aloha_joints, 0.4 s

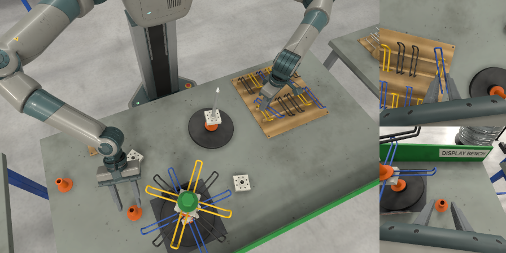R joints 96 49 -121 96 -125 50 -102, 749 -384 80, 53 -11 -84, -21 -98 0, 52. L joints 81 47 -93 106 -98 83 80, 586 261 78, 0 0 -100, 36 -93 0, 21. Torso joints 725. Base. Camera 975 -266 944, -43 20 -88, 40 92 1
[1.419, 0.821, -1.615, 1.842, -1.718, 1.445, 1.403, 0.16, 1.683, 0.856, -2.119, 1.671, -2.182, 0.871, -1.778, 0.41, 0.725, 0.000, 0.000, 0.000]

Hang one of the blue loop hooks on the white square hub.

[1.477, 0.595, -1.580, 1.865, -1.663, 1.536, 2.336, 0.00, 1.688, 0.858, -2.119, 1.675, -2.178, 0.874, -1.781, 0.41, 0.722, 0.000, 0.000, 0.000]
